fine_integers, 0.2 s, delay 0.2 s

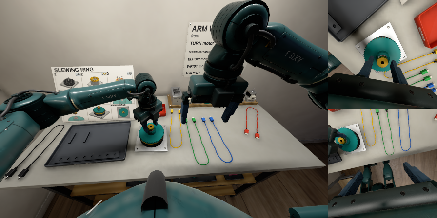R 327 -132 255, 0 0 -100, 0 -100 0, 110. L 440 36 97, 1 0 -100, 69 -73 1, 45. Base. Camera 113 -5 484, 75 -4 -66, -6 -100 0
32656,-13250,25541,31414,-1,0,11000,43954,3634,9684,29124,11548,166,4532,0,0,0

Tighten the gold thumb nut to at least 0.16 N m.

32655,-13252,25543,31415,-2,1,11000,43962,3699,9688,25413,18407,187,4532,-11,-1,1
